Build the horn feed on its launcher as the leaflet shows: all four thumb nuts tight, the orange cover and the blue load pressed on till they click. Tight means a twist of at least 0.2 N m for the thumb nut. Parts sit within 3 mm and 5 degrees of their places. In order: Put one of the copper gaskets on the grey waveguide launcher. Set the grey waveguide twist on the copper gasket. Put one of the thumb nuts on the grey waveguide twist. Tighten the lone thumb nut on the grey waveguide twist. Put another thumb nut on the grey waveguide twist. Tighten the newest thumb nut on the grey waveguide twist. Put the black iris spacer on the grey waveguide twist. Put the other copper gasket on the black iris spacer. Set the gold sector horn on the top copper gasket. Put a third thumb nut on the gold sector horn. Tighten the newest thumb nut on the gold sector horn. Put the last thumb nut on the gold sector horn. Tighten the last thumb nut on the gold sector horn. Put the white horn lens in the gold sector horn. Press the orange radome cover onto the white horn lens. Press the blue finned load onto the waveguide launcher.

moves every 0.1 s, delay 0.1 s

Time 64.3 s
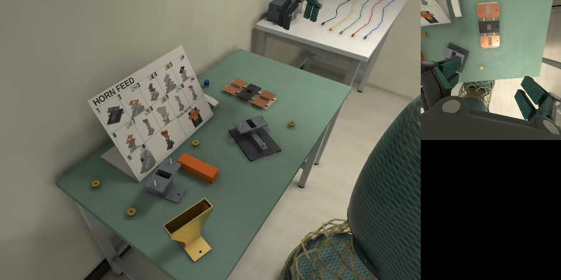C545 R573606500500600500584500554112e667511433

hold
B499500497
B495500489
B490500477
R502499499 B486500466
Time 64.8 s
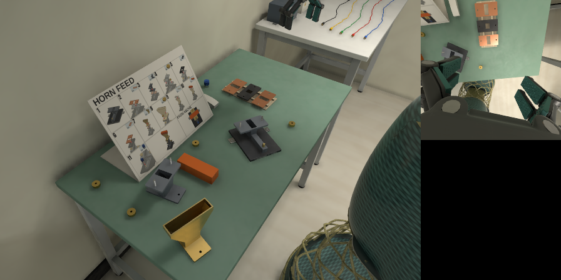C545 R579607500500600500586500551112e670511431

B482501456
R501500500 B477501446
B474501439
B471502432
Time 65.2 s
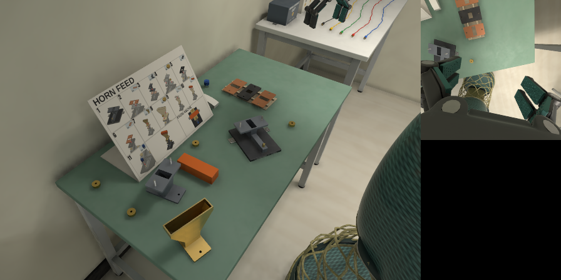C545 R606606502500600500593500537112e686511419

R501499500 B469502426
B467502424
B466502422
R499500499 B466503421
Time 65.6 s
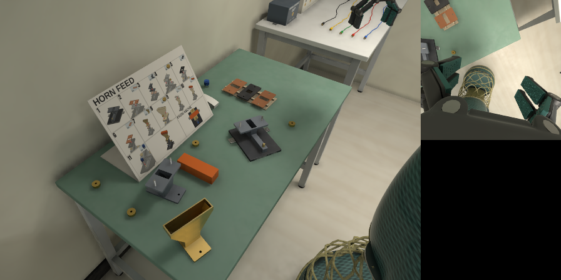C545 R646606497500600500599500515112e704511398

B467503422
B468502428
B470502433
B473502438
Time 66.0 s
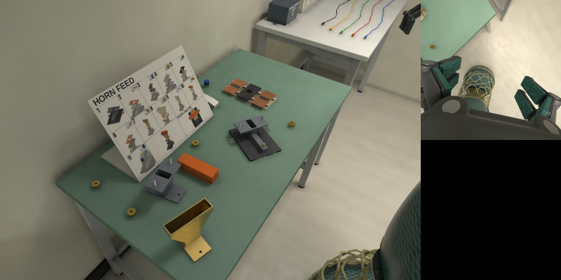C545 R682606483500600500600500492112e717511373

B477502446
R499500501 B481501455
B485501465
B489501476
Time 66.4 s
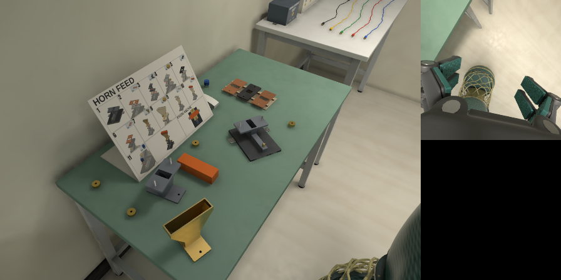C545 R703606470500600500598500478112e722511357

R499500501 B494501487
R498501501 B498500497
B500500505
B500500512
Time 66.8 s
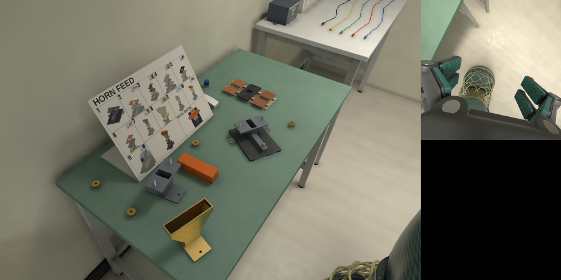C545 R705607468500600500597500477112e722511355

R500499500 B500500519
B501500526
R499500501 B501500532
B500500538
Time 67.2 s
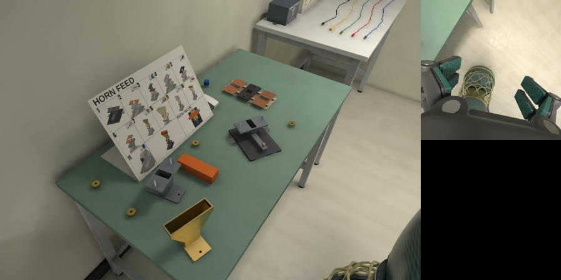C545 R693606471500600500599500484112e719511359

B500500544
R498499499 B500500550
B500500555
B500500560
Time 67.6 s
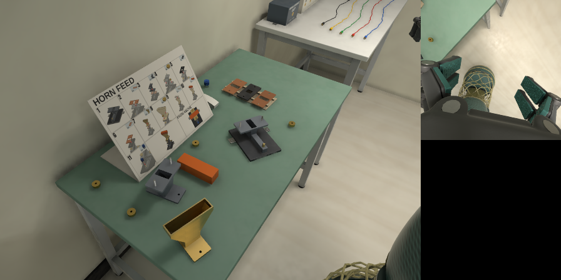C545 R670606474500600500600500499112e712511367

B500500564
B500500569
R499500500 B500500573
B500500576
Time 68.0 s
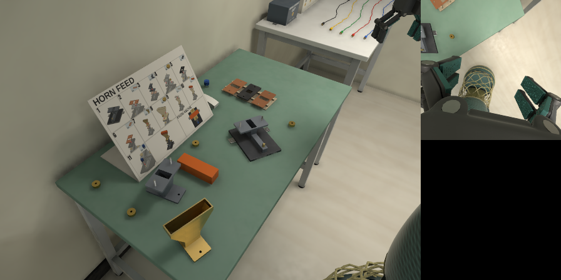C545 R637606472500600500598500519112e700511376

B500500578
B500501581
B500501583
B499501584
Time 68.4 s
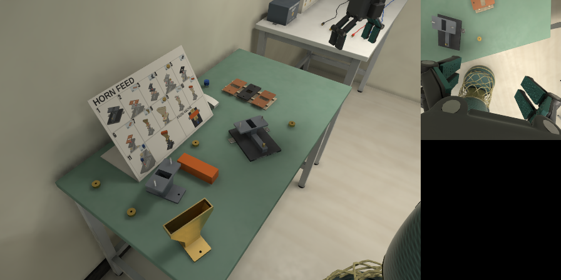C545 R599606461500600500591500542112e684511384

B499501585
R500500499 B500501586
B500501585
B500501584
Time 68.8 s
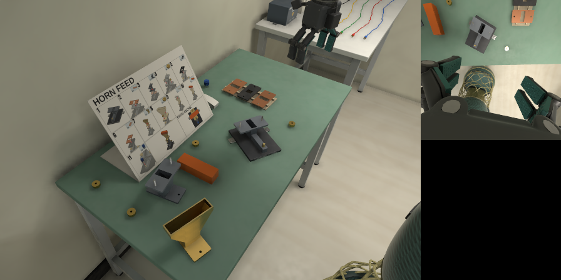C545 R564607440500600500577500564112e665511387

B500501583
B500501581
B499501579
B499501576
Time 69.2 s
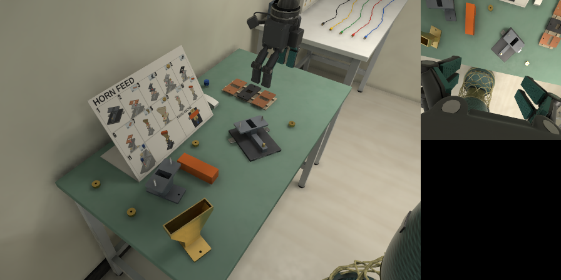C545 R536607413500600500559500581112e648511385

B500501574
B500501570
B499501565
R501499500 B499501560
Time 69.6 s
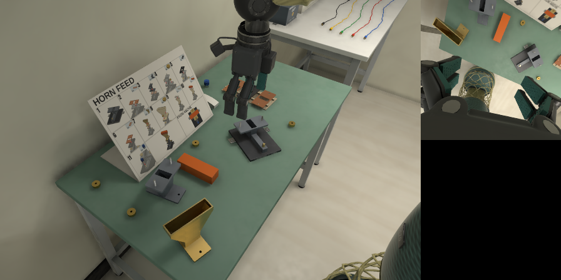C545 R518607384500600500541500591112e633511381

B499501556
R500500501 B499501550
B500501545
B500501539
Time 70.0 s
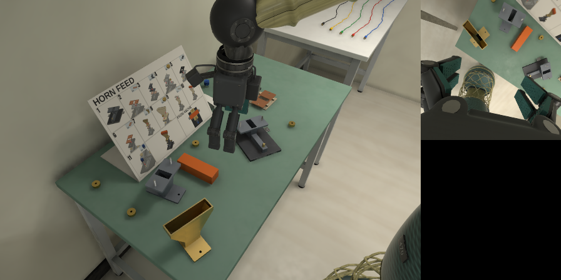C545 R509606361500600500526500597112e623511376

B499501532
B499501526
R501499501 B500501521
B500501514
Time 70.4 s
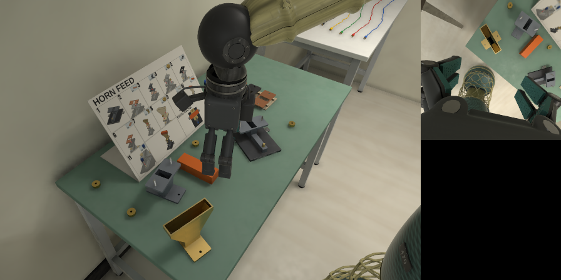C545 R506606348500600500518500598112e618511372

R500500501 B499501506
hold
hold
hold
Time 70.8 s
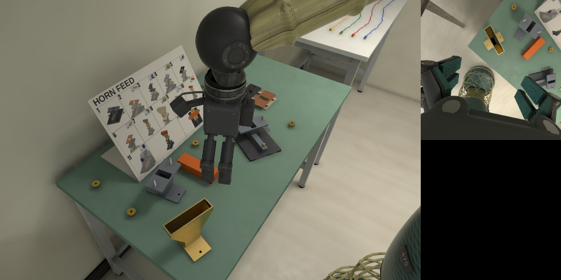C545 R506606347500600500517500599112e618511372

hold
hold
hold
hold
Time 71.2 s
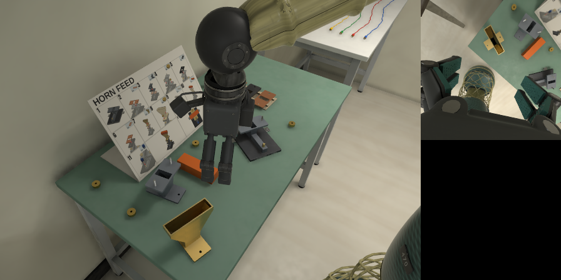C545 R506606347500600500517500599112e618511372

R503506514500497500500 B500500500
R508513529500494500494
R512520544500491500500
R513523551500489500491
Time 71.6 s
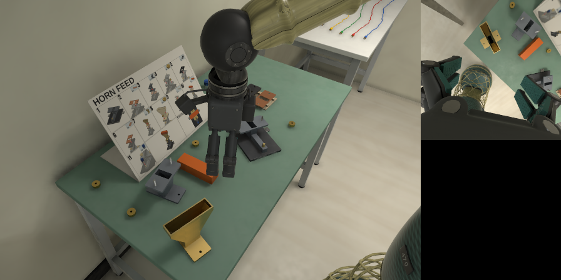C545 R509611358500600500508500600106e619511381

R514525554500489500500
R515525555500489500496
R516525555500489500500
R515525554501489500496
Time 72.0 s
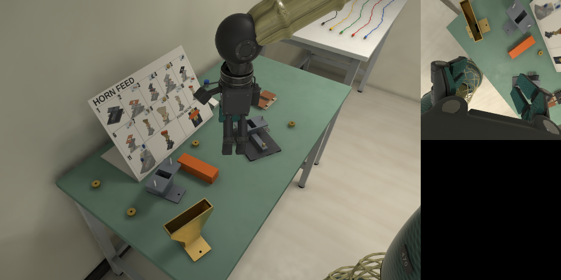C545 R515623382500600499491501600098e622513400

R515525554501489500500e509510544
R516524554501488500497
R517525556501488500500
R516524555501489500496
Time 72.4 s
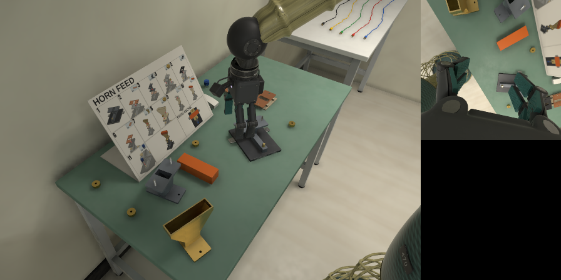C545 R522634406500600499474501597090e627518420

R516524554501489500500
R516524554501489500497
R517524555501489500500e515519540
R517524554501489500496
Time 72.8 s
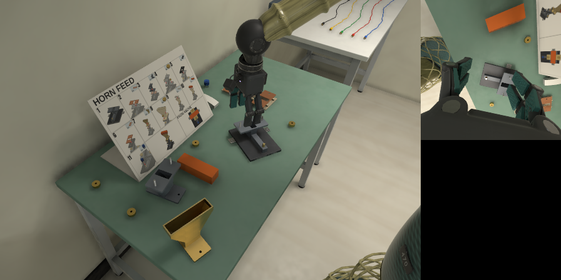C545 R529645429500600499458501591083e632525437

R517524554501489500500
R517524554501489500496
R517524554501489500500e513516525
R517524555501489500497e507510514
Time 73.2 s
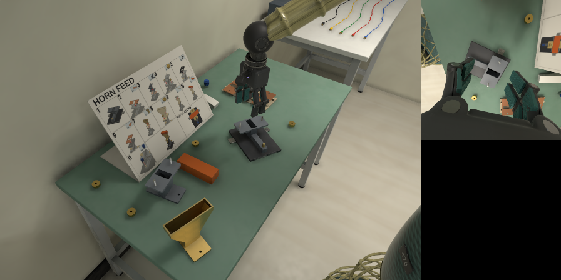C545 R536656453500600499443501582074e639534452

R517523555501489500500e505508511
R517522554501489500496e505510514
R518523555501490500500e506514517
R518524555501490500500e505515517
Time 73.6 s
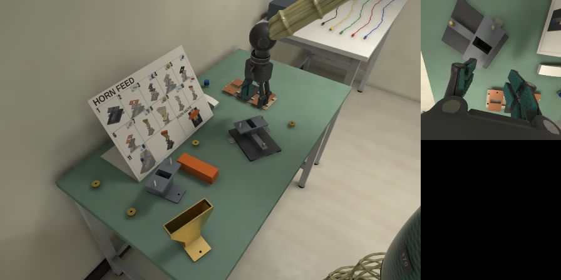C545 R544666477500600499430501572067e642540460

R516525551501490501497e496509509
R514524544501491501496e484501499
R510522532502494500500e478499495
R506518520502497500500e480500496
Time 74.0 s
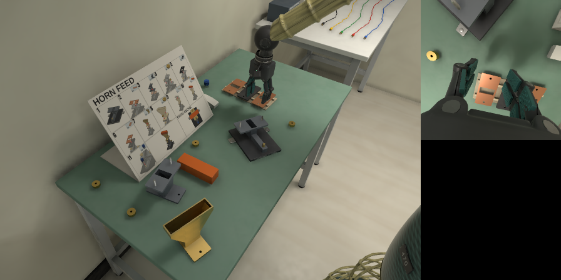C545 R550678495500600499422501562063e637543462

R503511510e487499497
R501503503501499500500
hold
hold
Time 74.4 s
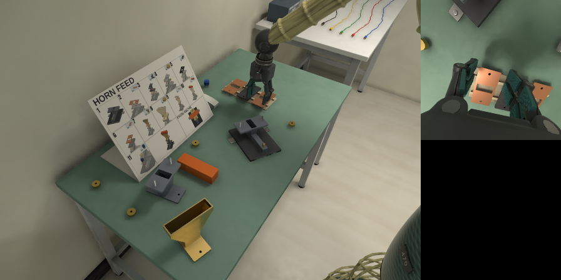C545 R551681498500600499421500561063e634543462

hold
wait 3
R499498499
hold
hold
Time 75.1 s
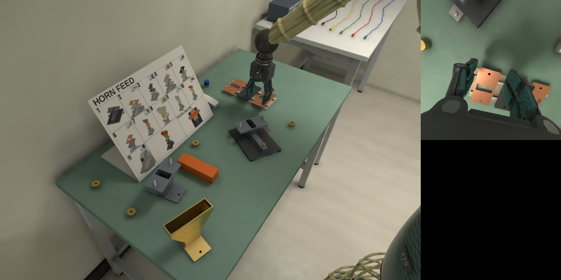C545 R550680498500600500421500561063e634543461

hold
R500510499
R500519499
R500520500
R500515500
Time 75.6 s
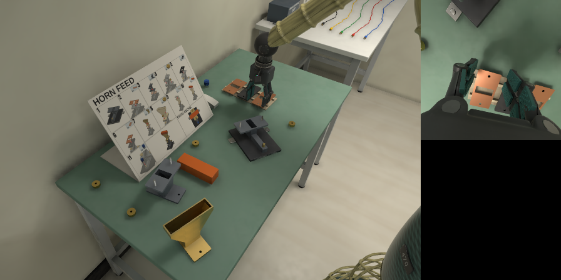C545 R550686498500600500421500561063e631546463

R500510499
R500507499
R500504499
hold
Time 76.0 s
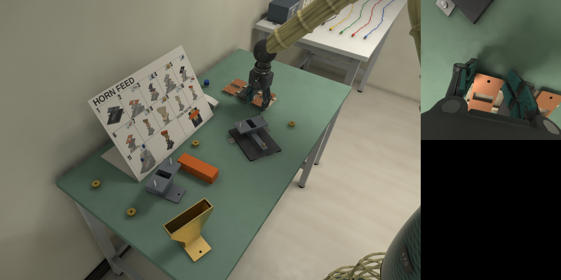C545 R550690498500600500421500561063e629547464

hold
R500499499500500500484
hold
R500499500
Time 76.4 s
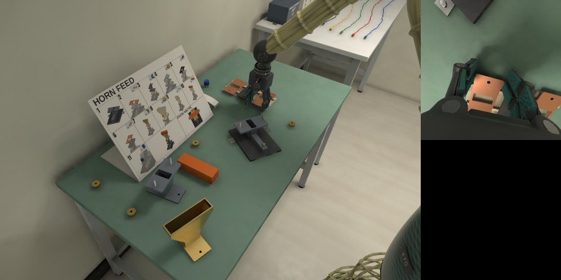C545 R551690497500600500421500561058e629547464

hold
hold
hold
R497486495500502500500
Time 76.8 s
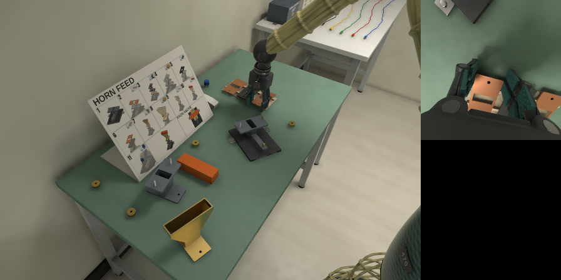C545 R550690498500600499421500561057e629547464

R493472489500504500500
R485464477501509500500
R478464465501514499500
R472468458500517499500
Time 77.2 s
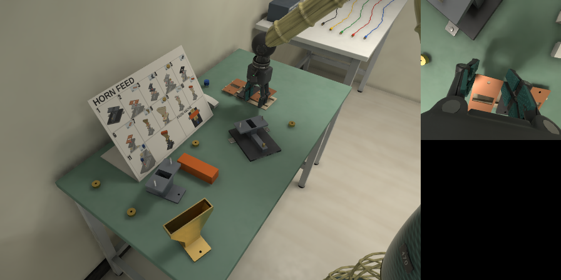C545 R544677489500600500429500571057e627538454

R470473456500518500500
R472480459499518500500
R474486462499517500500
R480495469499514500500e480493478
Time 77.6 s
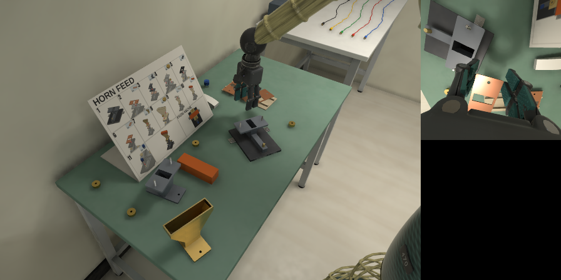C545 R532668471500600500451500587057e616530438

R486503478500509500500e484498487
R493505490500504500500
R498502497
hold
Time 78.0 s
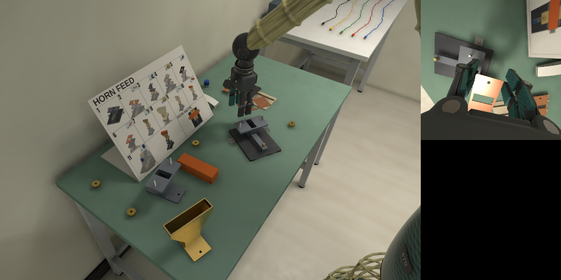C545 R529669465500600500458500591057e612529434

hold
hold
hold
hold
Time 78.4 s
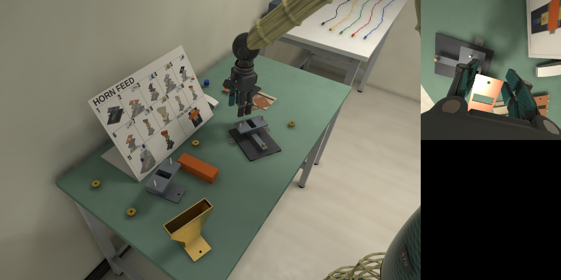C545 R529669465500600500458500591057e612529434

hold
R501499500
hold
R500500500500501500500
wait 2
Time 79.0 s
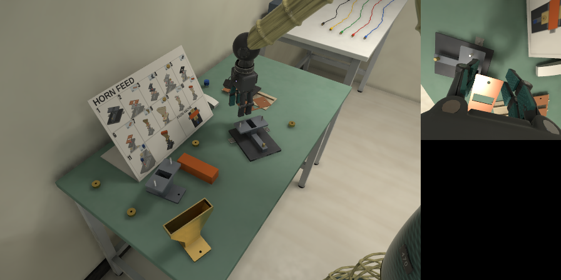C545 R529669465500600500459500591057e612529434

R498500489
R496501477
R493502466
R493503463
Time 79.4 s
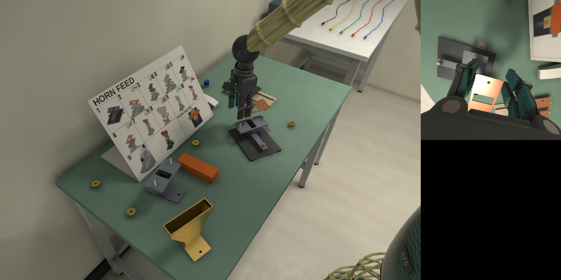C545 R527670459500600500459500591057e609528430

R495505474
R498506487499500500500
R499504496
hold
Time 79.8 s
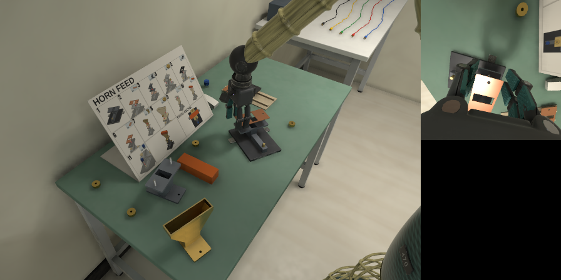C545 R526672449500600500459500591057e606527426

R500499500
hold
R500500500
R500502500
